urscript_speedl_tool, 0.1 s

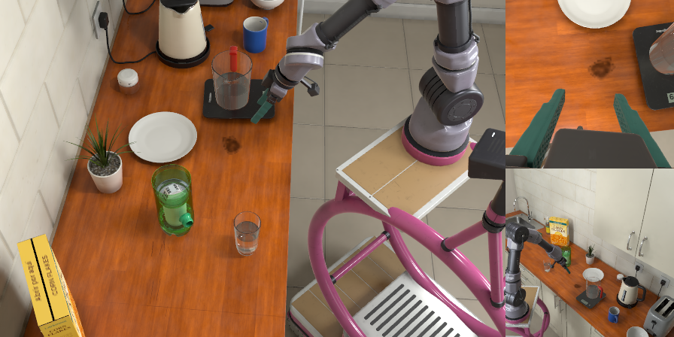R 41 1237 1188, -42 90 9, 25 2 97, 59. Camera 1440, 2 78 62, 100 -2 0

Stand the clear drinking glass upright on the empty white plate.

speedl(in_tool([-0.089, -0.255, -0.025, -0.08, 0.01, 0.17]), a=5)
rq_move(52)
